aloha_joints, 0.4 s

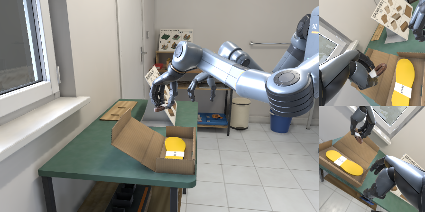R joints 12 28 -32 128 7 -92 43, 504 -134 205, -1 0 -100, 100 2 -1, 60, tips 16 8 124, 27 85 125, 6 85 125, -16 85 121. L joints 49 32 -48 94 41 -67 21, 644 16 219, 4 6 -100, -79 61 0, 26, tips 16 -26 123, 25 -68 124, 6 -68 125, -14 -64 120. Torso joints 707. Base. Camera 520 924 489, 15 -94 -29, -99 -16 -1
[0.856, 0.555, -0.846, 1.648, 0.721, -1.176, 0.368, 0.27, 0.016, -0.026, 0.123, 0.025, -0.068, 0.124, 0.006, -0.068, 0.125, -0.014, -0.064, 0.120, 0.208, 0.492, -0.551, 2.227, 0.129, -1.606, 0.745, 0.63, 0.016, 0.008, 0.124, 0.027, 0.085, 0.125, 0.006, 0.085, 0.125, -0.016, 0.085, 0.121, 0.707, 0.000, 0.000, 0.000]

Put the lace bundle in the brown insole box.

[0.886, 0.513, -0.864, 1.611, 0.727, -1.171, 0.353, 0.11, 0.018, -0.037, 0.121, 0.025, -0.061, 0.123, 0.006, -0.064, 0.123, -0.014, -0.063, 0.120, 0.200, 0.496, -0.544, 2.235, 0.128, -1.610, 0.747, 0.63, 0.016, 0.008, 0.123, 0.027, 0.085, 0.125, 0.006, 0.085, 0.125, -0.016, 0.086, 0.121, 0.707, 0.000, 0.000, 0.023]
